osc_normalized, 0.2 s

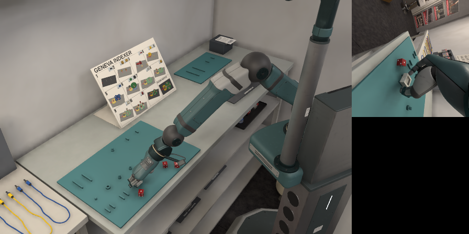R 161 667 32, 43 19 -88, -41 91 0, 25, tips 16 19 124, 15 75 125, 6 43 74. Base. Camera -671 884 960, 73 -33 -60, -42 -91 -1

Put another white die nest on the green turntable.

[0.000, 0.000, 0.000, 0.000, 0.000, 0.000, 0.50, 0.000, 0.019, 0.000, 0.000, -0.016, 0.000, 0.000, 0.000, 0.000, 0.000, 0.000, 0.000]
